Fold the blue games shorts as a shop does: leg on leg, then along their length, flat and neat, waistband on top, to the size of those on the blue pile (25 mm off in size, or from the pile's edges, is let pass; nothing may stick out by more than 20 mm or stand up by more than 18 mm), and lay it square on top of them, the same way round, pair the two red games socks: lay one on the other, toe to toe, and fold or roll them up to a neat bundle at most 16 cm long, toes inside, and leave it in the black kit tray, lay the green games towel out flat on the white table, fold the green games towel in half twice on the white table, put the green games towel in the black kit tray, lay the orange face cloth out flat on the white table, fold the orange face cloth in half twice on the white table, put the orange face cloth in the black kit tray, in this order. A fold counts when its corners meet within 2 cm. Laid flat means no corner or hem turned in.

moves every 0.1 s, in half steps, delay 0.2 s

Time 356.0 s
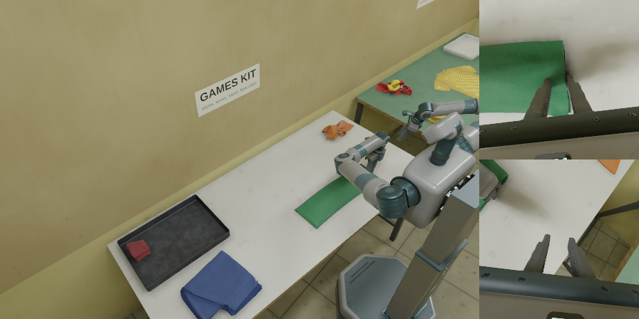C544 R721863656479594527540483590038e814781611 L673902620490599493579512560034e616827569

L493500492
L492500494500500500497
L492500494
L492500494500500500497
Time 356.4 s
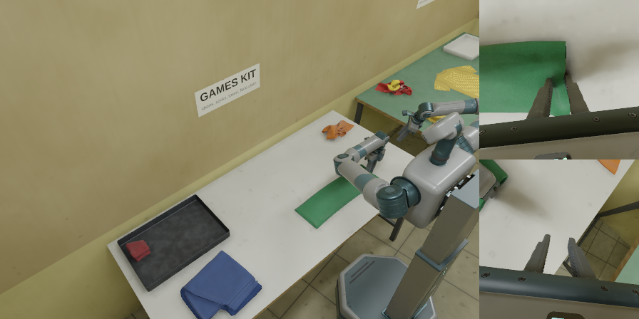C544 R721863656479594527540483590038e814781611 L672902619490599493579512560028e615827568

hold
L495500494500500500497
hold
L496500495500500500497
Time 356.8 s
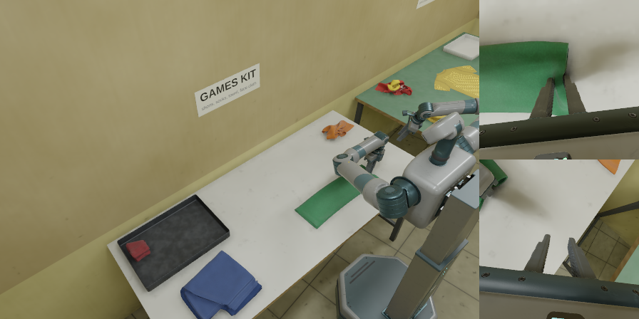C544 R721863656479594527540483590038e814781611 L671902619490599493579512560019e613827568

L498500496
L500500497501500498497
hold
L500500497
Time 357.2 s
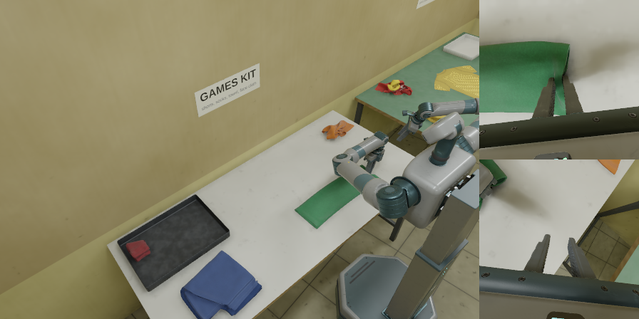C544 R721863656479594527540483590038e814781611 L671901619490599492579512560015e613827568

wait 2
L500500497500500500497
hold
L500500497500500500497
hold
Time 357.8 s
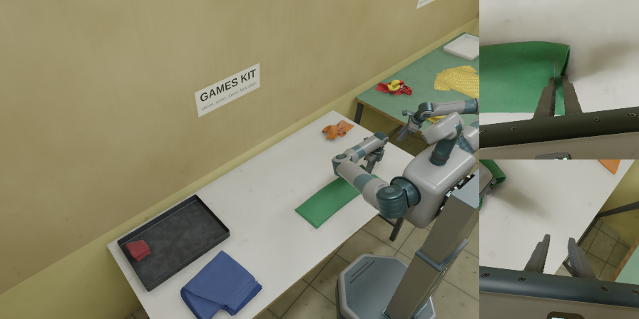C544 R721863656479594527540483590038e814781611 L671901619491599493579512560014e613827568

L500500497500500500497
L500498497
L500490497500500500497
L498482496
L496472495501500498497e491482506
L495464494
L492456491501500498497
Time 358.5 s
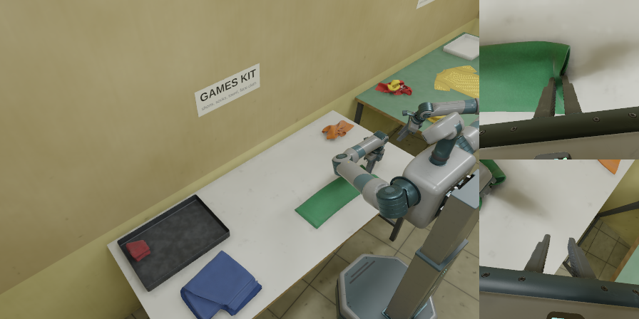C544 R721863657479594527540483590038e814781611 L671900618490599492579512560014e612826568

L490448490502500497500
L487442488502498497500
L485438486504500495500
L488452489502500497500
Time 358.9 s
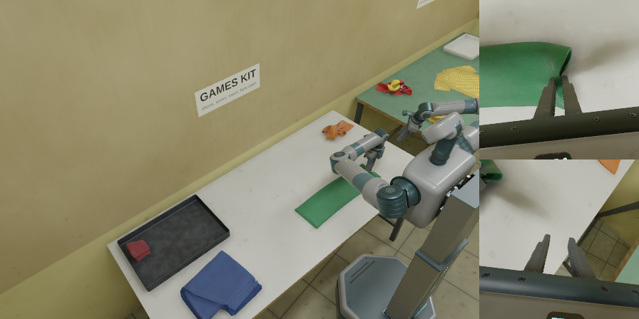C544 R721863656479594527540483590038e814781611 L670893617492599494579510560014e607823568

hold
hold
hold
hold
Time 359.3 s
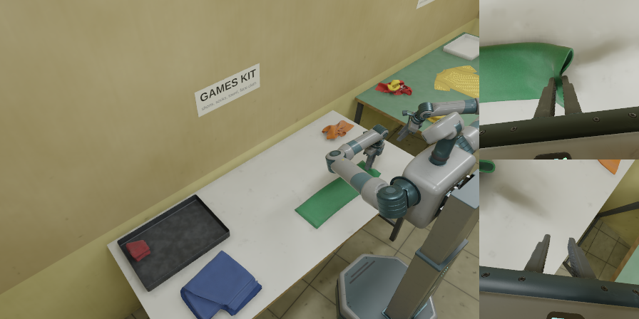C544 R721863656479594527540483590038e814781611 L668886616494600495580508560014e604821568

hold
L496490495
L493480492501500498500
L487462488502500497500
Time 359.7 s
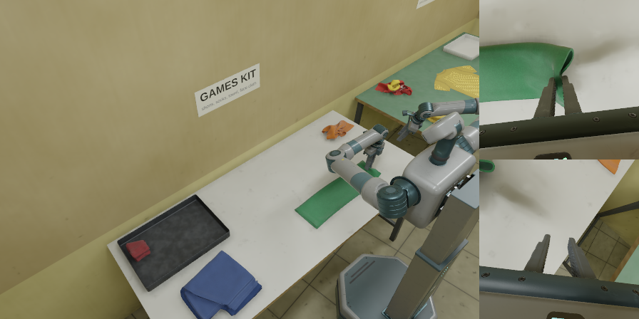C544 R721863656479594527540483590038e814781611 L668886616493600495579508560014e604821568

L481446483504500495500e461474495
L470430477505500494500e439446494
L463420472506500492500e432438491
L459418469506500492500e429446484
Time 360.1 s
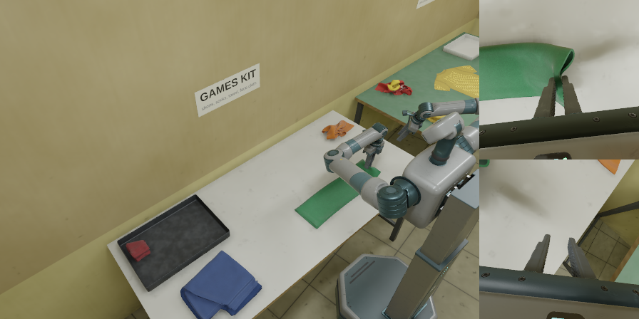C544 R721863656479594527540483590038e814781611 L666881615495600496580507560014e600819568

L457420464504500491500e431458478
L453424462504500491500
L452426461504500491500
L450428460506500492500
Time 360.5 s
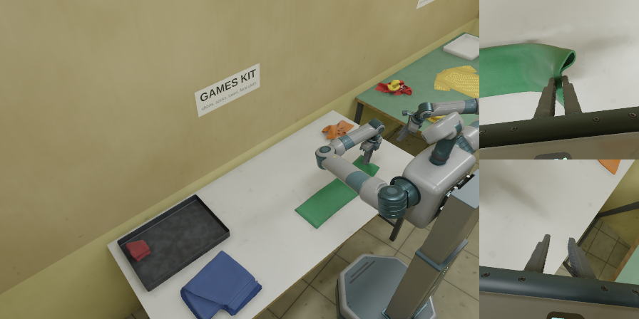C544 R721863656479594527540483590038e814781611 L660868610500600500580500560014e588809565

L447432457506500492500
L445434453507500490500
L441438452506500489500
L438442450506500489500
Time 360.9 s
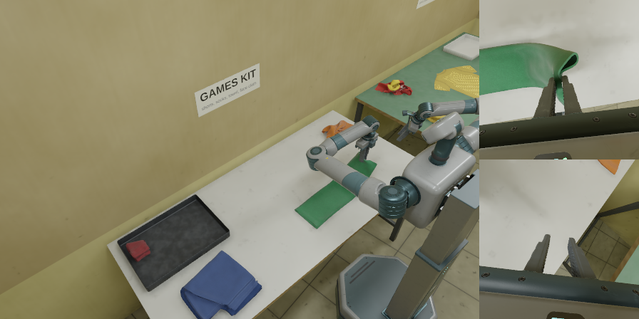C544 R721863656479594527540483590038e814781611 L651856604505600504580494560014e576805559

L436448449506500489500
L433456446507500490500
L431464445507500490500
L428472443508500489500
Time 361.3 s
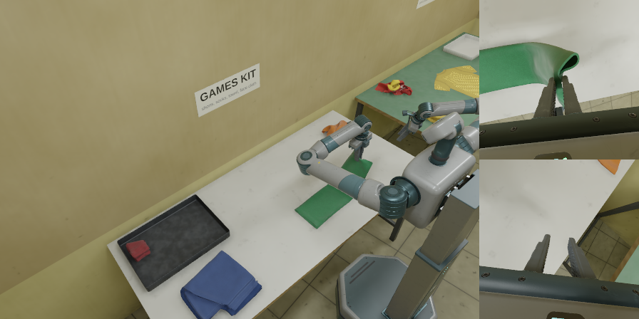C544 R721863656479594527540483590038e814780611 L641846596511599508579486560014e563802550

L426478441508500489500
L426482441508500489500
L428490443508500489500
L431504445508500486500
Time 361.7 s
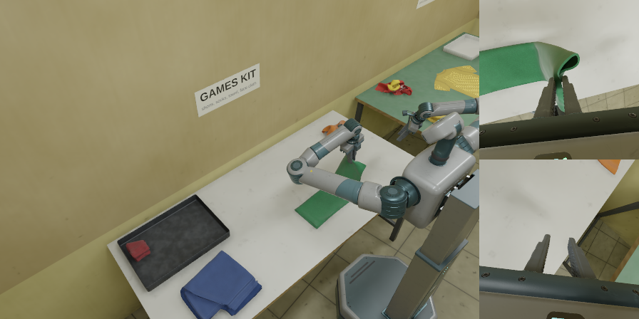C544 R721863656479594527540483590038e814780611 L629841587517598513578478559014e550803535

L434520448508500486500
L436534449511500486500
L438548450511500486500
L438558450511500486500e477562362
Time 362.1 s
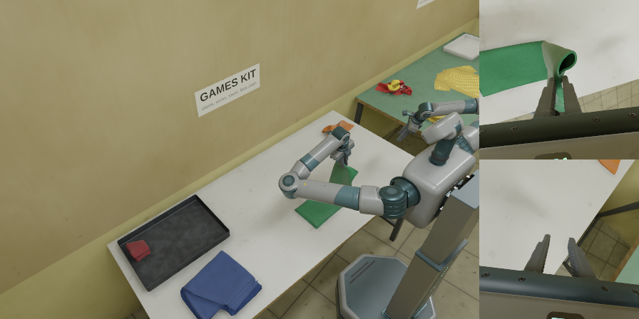C544 R721863656479594527540483590038e814780611 L617841579525595518576469557014e539807516

L439564451510500487500
L441562452510498487500
L441560455511498488500
L444560455511498488500
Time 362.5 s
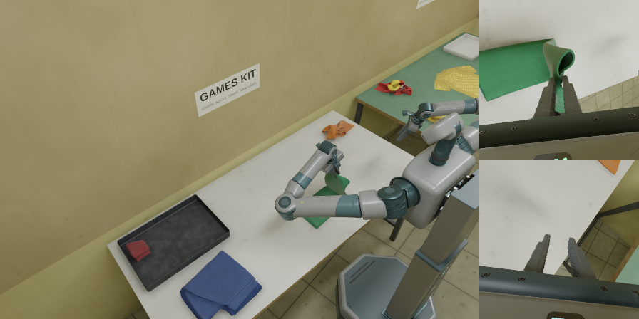C544 R721863656479594527540483590038e814781611 L605851570534591524573458555014e533818486

L444560455510500490500
L444562455508500489500
L446564456508500489500
R501498498 L447566457508500489500
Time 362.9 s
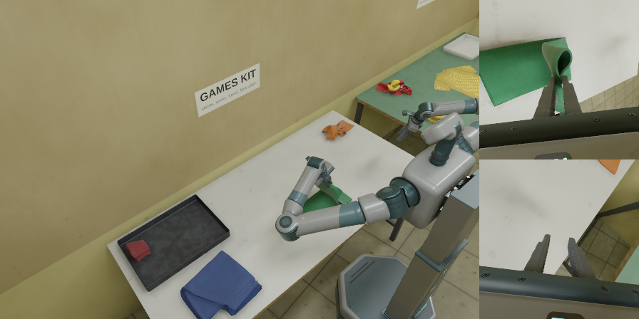C544 R721863656479594527540483590038e814781611 L597860563539587530569451553014e533821470

L447566460510500490500
L449566461510498490500
L452568461508498489500
L452570461508500489500
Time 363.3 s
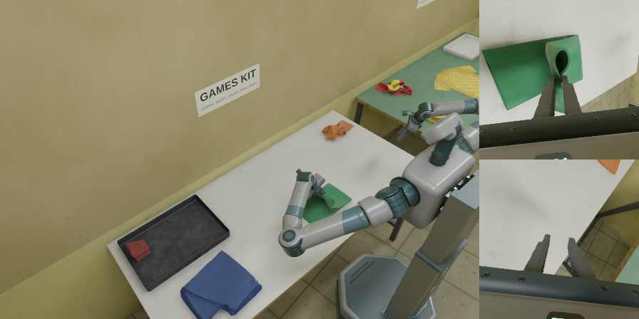C544 R721863656479594527540483590038e814781611 L588872557545583533566444550014e535821452

L453572462507500490500
L458568466508500493500
L465560471508498493500
L474546478
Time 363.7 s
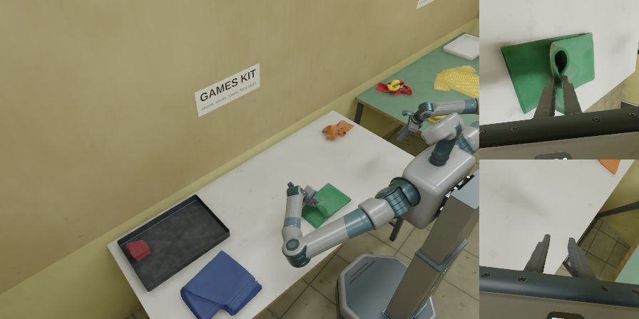C544 R721863656479594527540483590038e814781611 L578885550551577538561436547014e539822439

L484532485502500497500
L490516493501500498500
L495506496
hold
